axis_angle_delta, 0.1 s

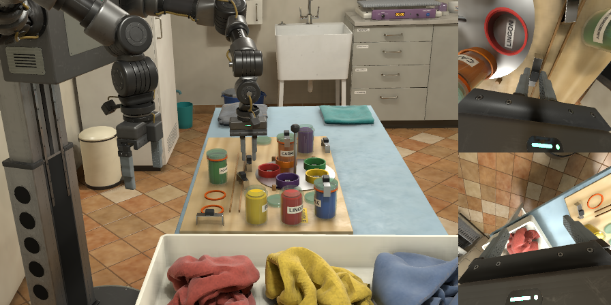R 500 -397 1067, 0 0 -100, 0 100 0, 110. L 549 147 902, 0 0 -100, -94 -33 0, 20. Base. Camera 1059 -1341 1522, -34 87 -36, 94 35 -4

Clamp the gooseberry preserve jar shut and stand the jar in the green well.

right position: 0.0 0.0 0.0
left position: 0.0 0.0 0.0; rotation: -0.54 -0.67 0.51 0.1; gripper: 0.7
base: 0.0 0.0 0.0
